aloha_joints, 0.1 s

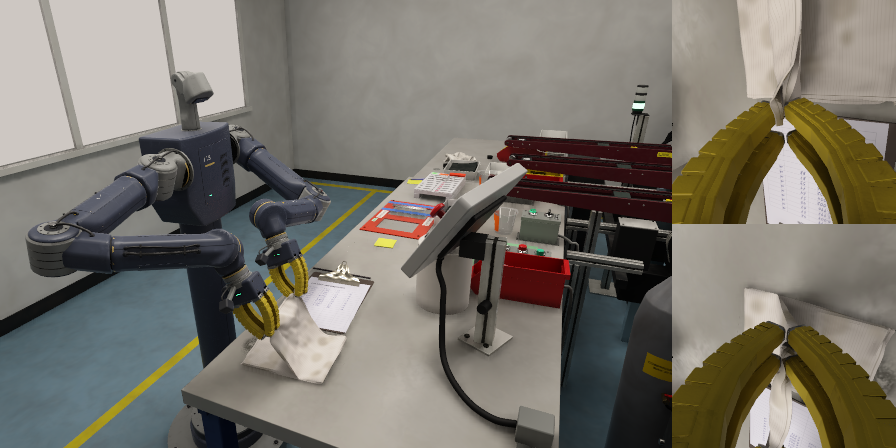R joints 68 84 -79 121 -137 73 115, 513 -496 985, 45 -1 -89, -89 2 -45, 2. L joints 66 -17 -78 85 75 -114 37, 517 -318 986, 43 -24 -87, -90 -3 -44, 1. Camera 974 -1339 1661, -29 88 -38, 95 31 -3
[1.150, -0.304, -1.357, 1.478, 1.302, -1.982, 0.651, 0.01, 1.186, 1.460, -1.376, 2.111, -2.386, 1.272, 2.002, 0.02]

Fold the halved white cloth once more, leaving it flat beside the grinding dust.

[1.119, -0.305, -1.386, 1.492, 1.306, -1.991, 0.681, 0.00, 1.144, 1.477, -1.394, 2.131, -2.400, 1.239, 2.031, 0.00]
